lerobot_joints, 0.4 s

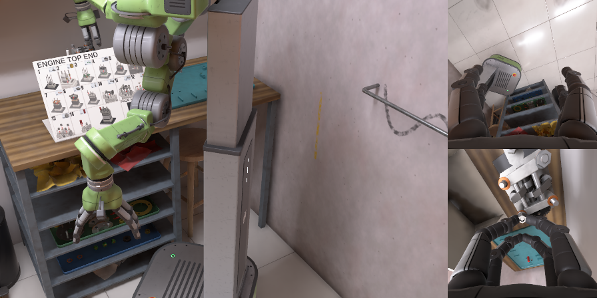R joints 25 40 51 14 49 -144 96, 568 -461 1032, -16 -7 -99, 40 -92 0, 6, tips 19 -11 146, 18 11 146, -18 5 145, -18 -5 145. L joints 87 -63 94 75 129 136 -116, 96 468 925, 0 0 -100, 93 37 0, 126, tips 18 74 147, 18 -74 147, -18 -74 147, -18 74 147. Torso joints 739. Base. Camera -390 1312 1782, 18 -82 -54, -97 -23 2
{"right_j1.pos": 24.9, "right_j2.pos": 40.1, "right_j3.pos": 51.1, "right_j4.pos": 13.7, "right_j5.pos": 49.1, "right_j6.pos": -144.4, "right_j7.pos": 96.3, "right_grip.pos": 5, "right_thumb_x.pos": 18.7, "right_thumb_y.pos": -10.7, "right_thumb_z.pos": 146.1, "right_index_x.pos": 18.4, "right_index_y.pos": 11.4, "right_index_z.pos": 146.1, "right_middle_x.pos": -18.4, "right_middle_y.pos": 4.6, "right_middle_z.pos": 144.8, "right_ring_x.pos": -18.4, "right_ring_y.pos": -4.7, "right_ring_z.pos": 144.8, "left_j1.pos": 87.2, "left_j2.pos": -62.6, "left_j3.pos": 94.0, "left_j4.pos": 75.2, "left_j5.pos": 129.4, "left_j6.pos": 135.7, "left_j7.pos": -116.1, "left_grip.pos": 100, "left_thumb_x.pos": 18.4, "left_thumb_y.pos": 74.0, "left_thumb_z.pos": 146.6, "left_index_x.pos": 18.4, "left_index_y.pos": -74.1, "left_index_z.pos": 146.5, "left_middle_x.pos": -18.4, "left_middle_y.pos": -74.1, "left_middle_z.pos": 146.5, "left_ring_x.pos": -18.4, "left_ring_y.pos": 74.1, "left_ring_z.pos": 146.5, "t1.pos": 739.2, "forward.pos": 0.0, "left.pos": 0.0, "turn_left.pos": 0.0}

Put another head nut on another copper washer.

{"right_j1.pos": 26.8, "right_j2.pos": 44.7, "right_j3.pos": 46.9, "right_j4.pos": 10.9, "right_j5.pos": 59.5, "right_j6.pos": -147.5, "right_j7.pos": 148.0, "right_grip.pos": 0, "right_thumb_x.pos": 18.9, "right_thumb_y.pos": 17.3, "right_thumb_z.pos": 129.5, "right_index_x.pos": 18.4, "right_index_y.pos": -28.4, "right_index_z.pos": 119.3, "right_middle_x.pos": -18.4, "right_middle_y.pos": -30.8, "right_middle_z.pos": 119.1, "right_ring_x.pos": -18.4, "right_ring_y.pos": 29.9, "right_ring_z.pos": 119.1, "left_j1.pos": 87.1, "left_j2.pos": -62.3, "left_j3.pos": 93.4, "left_j4.pos": 75.2, "left_j5.pos": 129.6, "left_j6.pos": 135.3, "left_j7.pos": -115.7, "left_grip.pos": 100, "left_thumb_x.pos": 18.4, "left_thumb_y.pos": 74.0, "left_thumb_z.pos": 146.6, "left_index_x.pos": 18.4, "left_index_y.pos": -74.1, "left_index_z.pos": 146.5, "left_middle_x.pos": -18.4, "left_middle_y.pos": -74.1, "left_middle_z.pos": 146.5, "left_ring_x.pos": -18.4, "left_ring_y.pos": 74.1, "left_ring_z.pos": 146.5, "t1.pos": 741.6, "forward.pos": 0.1, "left.pos": 0.0, "turn_left.pos": 0.0}
